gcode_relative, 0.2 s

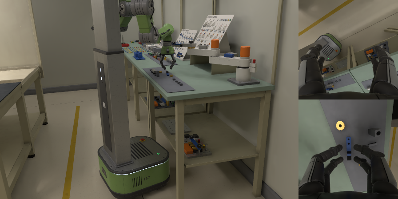R 307 -14 840, 0 0 -100, -88 47 0, 26, tips 19 -21 146, 18 21 146, -18 22 147, -18 -22 147. L 21 539 992, 0 0 -100, 68 73 0, 126, tips 18 74 147, 18 -74 147, -18 -74 147, -18 74 147. Base. Camera -643 -1604 1196, 42 85 -30, 89 -46 -4

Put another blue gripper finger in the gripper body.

T1 G91 G1 X-1.3 Y0.7 Z-14.2 A0.0 B0.0 C0.5 S26.5
